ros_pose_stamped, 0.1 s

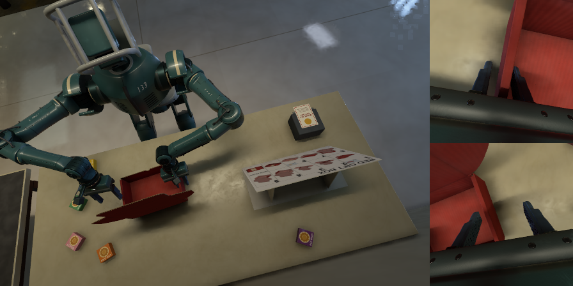R 484 -181 121, 39 0 -92, -3 -100 -2, 73. L 468 104 20, 39 7 -92, 8 -100 -5, 32. Base. Camera 691 303 962, -38 -1 -93, 20 97 -10
right_pose: {position: {x: 0.4843, y: -0.1809, z: 0.1208}, orientation: {x: -0.980, y: 0.016, z: -0.201, w: 0.006}}
right_gripper: {position: 0.0726}
left_pose: {position: {x: 0.4685, y: 0.1042, z: 0.0204}, orientation: {x: -0.979, y: -0.032, z: -0.198, w: 0.030}}
left_gripper: {position: 0.0322}
base: {forward: 0.0000, left: 0.0000, turn_left: 0.000}

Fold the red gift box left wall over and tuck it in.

right_pose: {position: {x: 0.4743, y: -0.2471, z: 0.1182}, orientation: {x: -0.979, y: 0.124, z: -0.163, w: -0.007}}
right_gripper: {position: 0.0821}
left_pose: {position: {x: 0.4707, y: 0.1064, z: 0.0017}, orientation: {x: -0.975, y: -0.032, z: -0.212, w: 0.056}}
base: {forward: -0.0001, left: 0.0000, turn_left: 0.000}
